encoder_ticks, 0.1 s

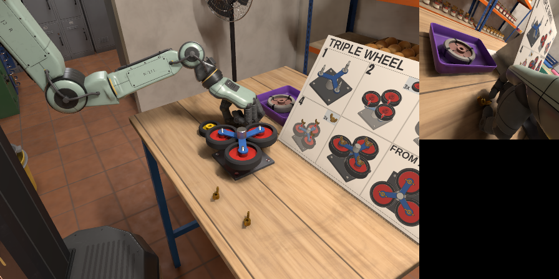R joints -6 11 91 -25 -70 39, 665 -11 844, 6 -3 -100, 85 -52 7, 10, tips 22 36 128, 24 77 130, 8 52 90, -13 48 80. Torso joints 705. Camera 476 -818 1377, 8 82 -57, 98 -16 -9
1984,2178,3084,1765,1254,2492,10,22,36,128,24,77,130,8,52,90,-13,48,80,705

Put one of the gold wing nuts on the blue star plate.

1985,2178,3080,1765,1258,2494,10,22,35,129,24,77,130,8,52,90,-13,48,80,705
